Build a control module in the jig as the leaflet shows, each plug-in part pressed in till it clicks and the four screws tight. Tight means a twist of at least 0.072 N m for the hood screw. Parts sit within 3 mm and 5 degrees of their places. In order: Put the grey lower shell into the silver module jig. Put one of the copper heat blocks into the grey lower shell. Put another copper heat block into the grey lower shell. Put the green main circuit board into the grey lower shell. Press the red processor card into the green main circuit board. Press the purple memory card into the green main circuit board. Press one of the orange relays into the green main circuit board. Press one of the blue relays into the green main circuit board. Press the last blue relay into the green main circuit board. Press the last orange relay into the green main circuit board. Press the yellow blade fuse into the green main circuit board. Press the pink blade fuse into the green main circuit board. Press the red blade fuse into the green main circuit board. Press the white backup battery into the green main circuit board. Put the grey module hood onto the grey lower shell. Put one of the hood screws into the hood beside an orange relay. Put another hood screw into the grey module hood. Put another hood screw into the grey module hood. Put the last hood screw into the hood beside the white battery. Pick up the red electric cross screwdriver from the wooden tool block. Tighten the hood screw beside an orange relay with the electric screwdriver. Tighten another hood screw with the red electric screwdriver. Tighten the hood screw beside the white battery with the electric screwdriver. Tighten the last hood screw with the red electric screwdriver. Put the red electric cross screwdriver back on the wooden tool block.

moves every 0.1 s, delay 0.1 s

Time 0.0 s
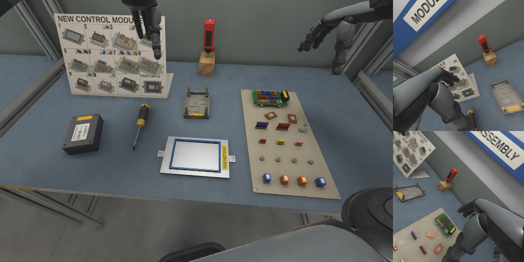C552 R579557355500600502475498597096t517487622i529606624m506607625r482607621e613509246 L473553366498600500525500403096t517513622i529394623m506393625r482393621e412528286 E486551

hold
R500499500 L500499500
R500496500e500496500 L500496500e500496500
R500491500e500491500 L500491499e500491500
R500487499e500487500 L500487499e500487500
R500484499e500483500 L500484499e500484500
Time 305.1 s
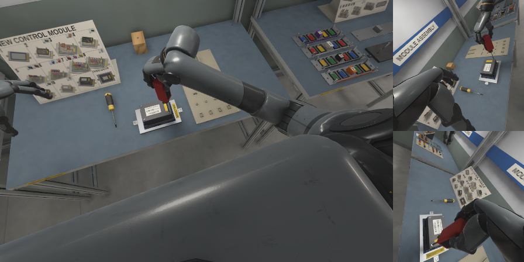C567 R468626348500600503409498541036t516520623i526572625m506573624r485569620e568603304 L387603307498600501467500406096t517516620i529391621m506390623r482390619e382525201 E480566

Ri499481495r499496499
R500508500i499481495r499496499
R501508500i499481495r499496499
R501508501i499481495r499496499
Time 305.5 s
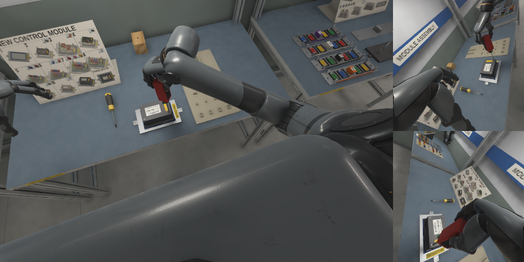C567 R468626348500600503409498541036t516520623i526572625m506573624r485569620e568603304 L387603307498600501467500406096t517516620i529391621m506390623r482390619e382525201 E480566

Ri499481495r499496499
Ri499481495r499496499
Ri499481495r499496499
R502507500i499481495r499496499
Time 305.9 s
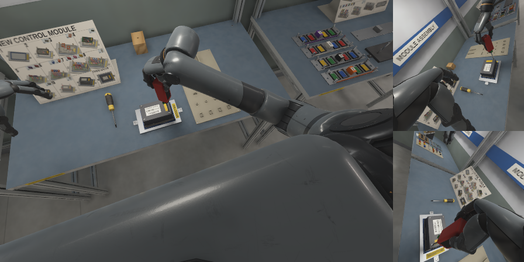C567 R468627348500600503409499541036t516520623i526572625m506573624r485569620e568603304 L387603307498600501467500406096t517516620i529391621m506390623r482390619e382525201 E480566

Ri499481495r499497499
Rt505536488i499481495r499497500
R501507501i499481495m500486496r499497500
Ri499481495r499497500
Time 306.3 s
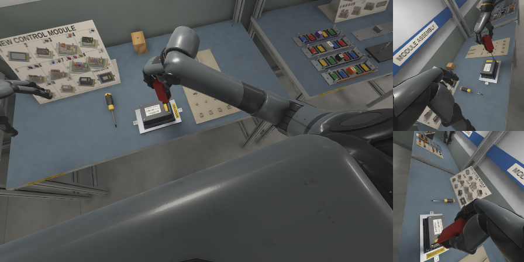C567 R468627348500600503409499541036t516520623i526572625m506573624r485570620e568603303 L387603307498600501467500406096t517516620i529391621m506390623r482390619e382525201 E480566

Ri499481495r499496499
Ri499480494r499496499
Ri499480494m500486495r499496499
Ri499480494r499496499
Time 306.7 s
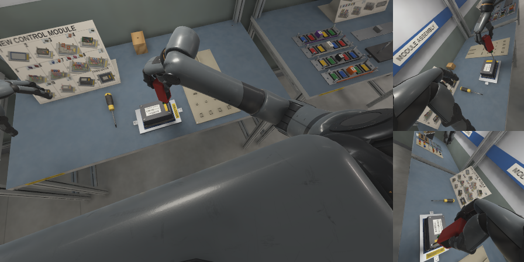C567 R468627348500600503409499541036t517520623i526572625m506573624r485569620e568603303 L387603307498600501467500406096t517516620i529391621m506390623r482390619e382525201 E480566

Ri499481495r499496499
Ri499481495r499496499
Ri499481495r499497499
R501507500i499480495r499497500
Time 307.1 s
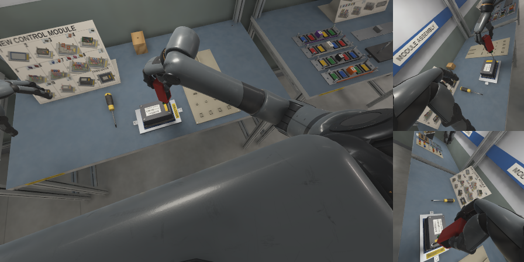C567 R468627348500600503409499541036t517520623i526572625m506573624r485569620e568603303 L387603307498600501467500406096t517516620i529391621m506390623r482390619e382525201 E480566

Ri499480495r499497500
Ri499480495r499497500
Ri499480494r499496499
Ri499480494r499496499
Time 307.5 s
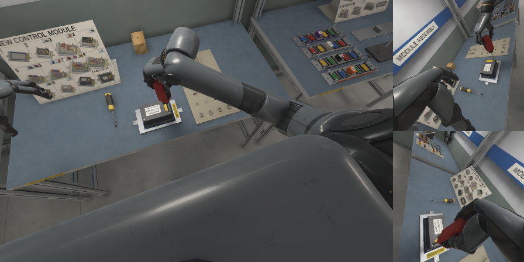C567 R468627348500600503409499541036t517520623i526572625m506573624r485569621e568603303 L387603307498600501467500406096t517516620i529391621m506390623r482390619e382525201 E480566

R501506501i499480494r499496499
Ri499481495r499496499
Ri499481495r499496499
Ri499481495r499496499
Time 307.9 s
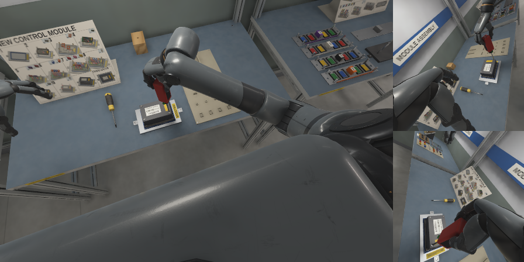C567 R468627348500600503409499540036t516520623i526571625m506573624r485569621e568603303 L387603307498600501467500406096t517516620i529391621m506390623r482390619e382525201 E480566

Ri500482495r499496499
Rt509537488i500483495r499495499
Rt512538488i500484496r499495499
R501505501i500486496r499495499
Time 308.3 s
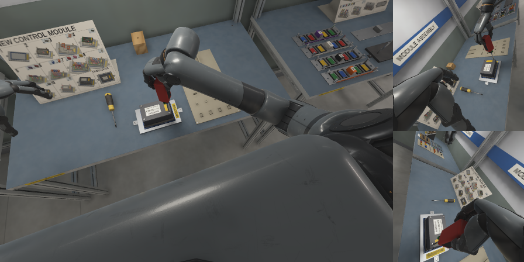C567 R468627348500600503408499539036t510519623i525569624m506573624r485572621e568603303 L387603307498600501467500406096t517516620i529391621m506390623r482390619e382525201 E480566

Rt516539487i500487496r499495499
Rt517539487i500487496r498495499
R500506501500503499500t518539487i500487496r498495499
Ri500487496r498495499
